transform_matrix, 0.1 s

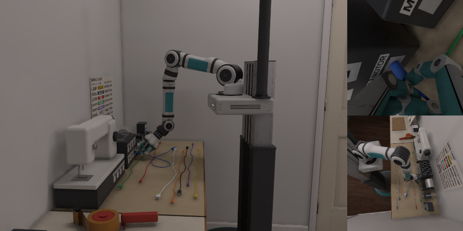R 575 -180 37, 72 11 -69, -64 50 -58, 19, tips 0 20 119, 10 2 131, -15 -14 90, -6 9 130, -27 -9 146. Base. Camera 384 1657 561, -1 -99 -15, -100 1 0
matrix: -0.278 -0.642 0.715 0.575 -0.859 0.498 0.114 -0.180 -0.429 -0.583 -0.690 0.037; gripper: 0.019; thumb: 0.000 0.020 0.119; index: 0.010 0.002 0.131; middle: -0.015 -0.014 0.090; ring: -0.006 0.009 0.130; little: -0.027 -0.009 0.146
base: 0.000 0.000 0.000

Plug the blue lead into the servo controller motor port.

matrix: -0.269 -0.637 0.723 0.584 -0.862 0.494 0.114 -0.181 -0.429 -0.592 -0.682 0.038; thumb: 0.000 0.028 0.107; index: 0.003 0.000 0.128; middle: -0.013 -0.017 0.093; ring: -0.002 0.003 0.127
